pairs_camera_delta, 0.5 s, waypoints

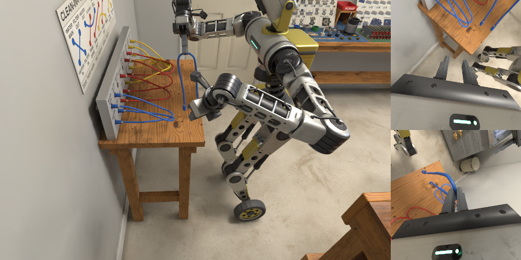R -42 -324 1014, 4 100 4, -8 4 -100, 7. L 5 -49 810, -35 27 90, 83 -36 43, 31. Base. Camera 1590, 4 -73 -69

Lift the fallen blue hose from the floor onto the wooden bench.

R: position x=+0 y=+0 z=+0 rotation rx=+0.0 ry=+0.0 rz=+0.0 grip=-7 | base forward=+0 left=+0 turn_left=+0.0
